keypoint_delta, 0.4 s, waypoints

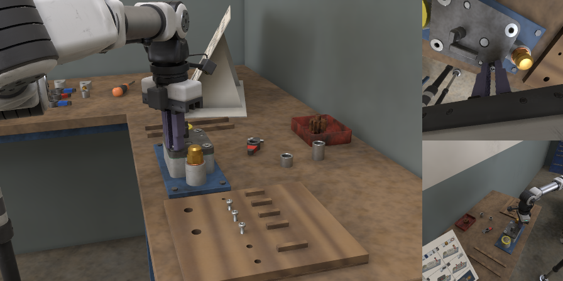R -79 304 786, 0 100 0, 77 0 -64, 10. Base. Camera 383, -1 36 93, 100 3 0

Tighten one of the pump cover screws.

R499500500523500500478500498 B500500500
